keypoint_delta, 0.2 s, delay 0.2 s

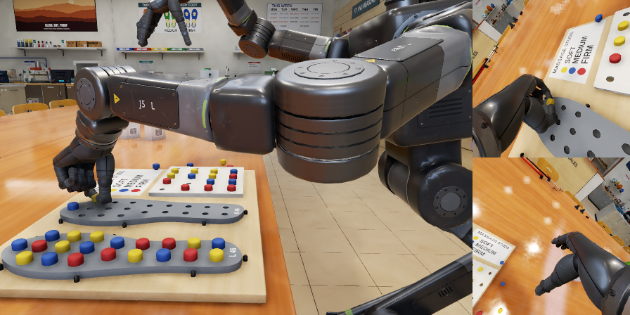R -180 -93 901, 0 100 0, -100 0 6, 96, tips 15 -12 123, 21 106 124, 4 106 125, -13 107 122, -28 104 102. L -240 212 558, 0 100 0, 74 0 -68, 4, tips 16 -34 105, 19 -60 107, 7 -45 63, -10 -43 56, -22 -41 51. Camera 230, 0 22 97, 100 -1 0

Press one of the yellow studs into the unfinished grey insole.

R500500500 L501507500497501502504501496t501494499i501509496m500500500r500500500l501501501
